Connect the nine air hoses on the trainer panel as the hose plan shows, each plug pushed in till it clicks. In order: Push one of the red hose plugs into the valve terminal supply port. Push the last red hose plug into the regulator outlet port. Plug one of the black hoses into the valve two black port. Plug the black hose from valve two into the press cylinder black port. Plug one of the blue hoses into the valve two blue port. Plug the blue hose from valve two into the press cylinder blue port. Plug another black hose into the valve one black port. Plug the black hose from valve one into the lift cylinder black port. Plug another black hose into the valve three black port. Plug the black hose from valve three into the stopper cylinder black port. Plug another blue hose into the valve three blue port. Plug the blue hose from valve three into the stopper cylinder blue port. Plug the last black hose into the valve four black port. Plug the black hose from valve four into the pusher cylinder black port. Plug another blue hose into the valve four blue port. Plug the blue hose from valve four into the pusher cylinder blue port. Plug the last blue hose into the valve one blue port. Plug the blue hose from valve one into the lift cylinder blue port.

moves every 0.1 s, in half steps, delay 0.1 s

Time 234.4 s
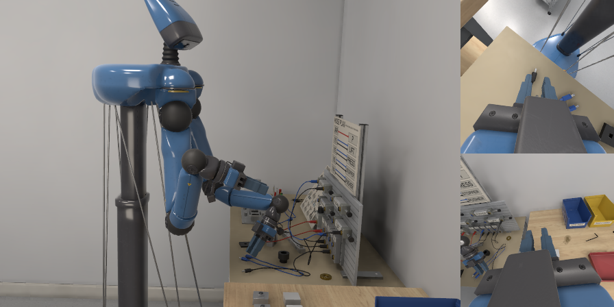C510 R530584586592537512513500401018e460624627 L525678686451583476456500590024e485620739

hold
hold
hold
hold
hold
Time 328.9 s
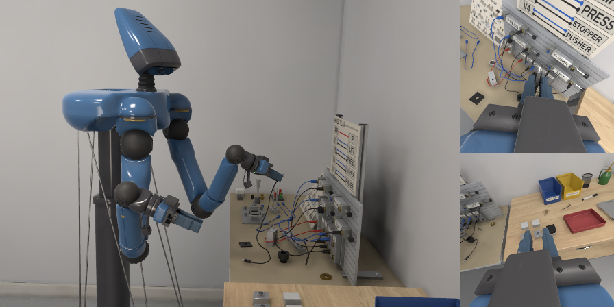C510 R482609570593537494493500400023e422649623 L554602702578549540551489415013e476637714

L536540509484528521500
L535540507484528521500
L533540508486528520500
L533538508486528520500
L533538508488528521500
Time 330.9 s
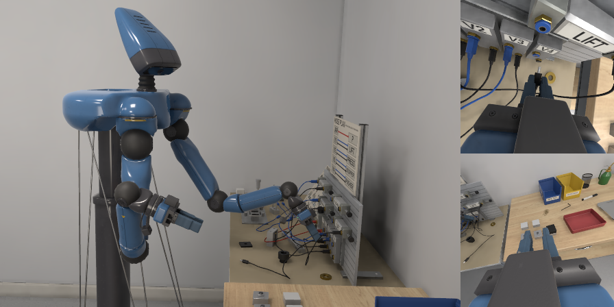C510 R482609570593537494493500400023e422649623 L596664700554581478499474403013e490637737

hold
hold
hold
L504492509500502500500
L508488516
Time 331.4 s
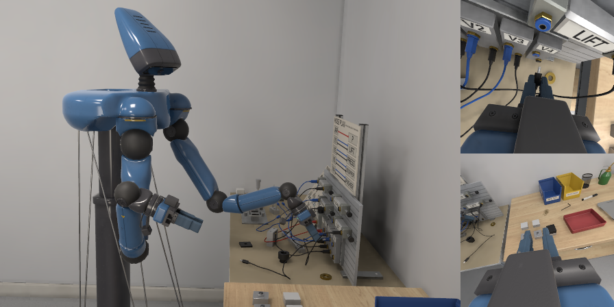C510 R482609570593537494493500400023e422649623 L596664701554581478499474403013e490637737

hold
L501498502
L500498500
hold
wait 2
L501520493500500504500
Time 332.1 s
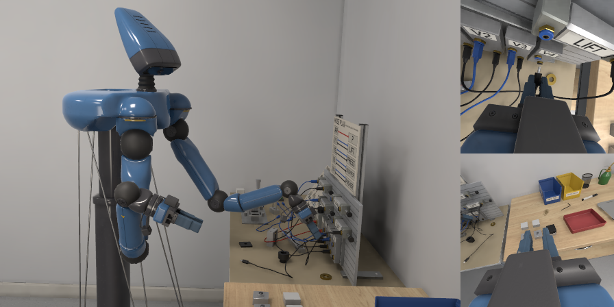C510 R482609570593537494493500400023e422649623 L597663702554581477498474403013e491637738

L506542484501500506500
L509558478502500508500
L510564475500500509500
L515558477499500507500
L521546483499500507500
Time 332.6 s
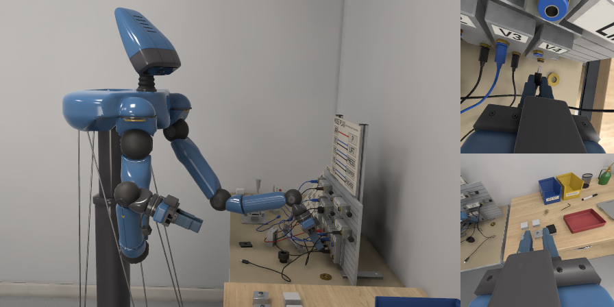C510 R482609570593537494493500400023e422649623 L599675697549584478500475403013e494634735

L522524491
L519506497
L516498501
L516498501
L514496502
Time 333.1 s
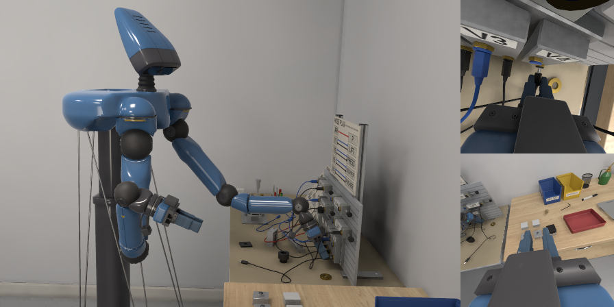C510 R481609570593537494493500400023e422649623 L603681695545586477501474403013e501628733

hold
hold
hold
L503498501
L496498500
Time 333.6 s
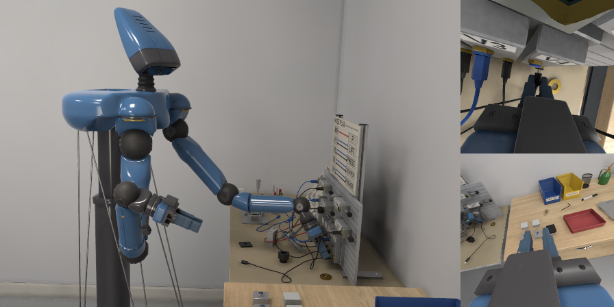C510 R481609570593537494493500400023e422649623 L604681695545586477501474403013e501628733

L489498501
L483498502
hold
hold
hold
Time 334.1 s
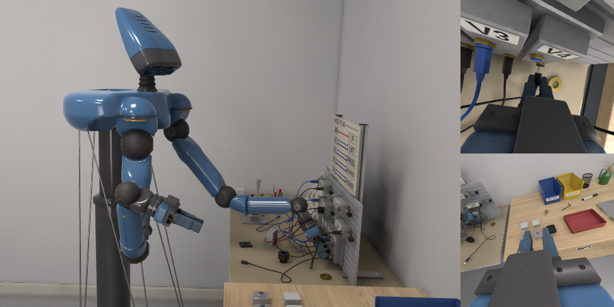C510 R482609570593537494493500400023e422649623 L602681695547586477501474403013e498630734

L500502500
hold
hold
hold
L506496499
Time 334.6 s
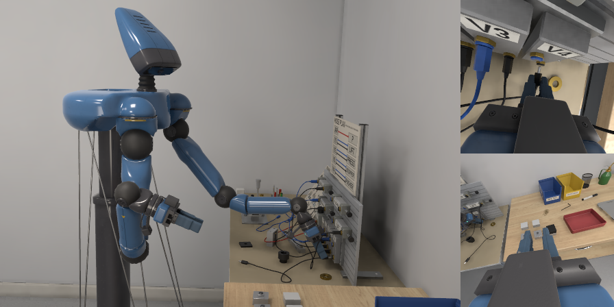C510 R482609570593538494493500400023e422649623 L602681695546586477501474403013e498630734

L514494497500502500500
L517496498
L518496500
hold
hold
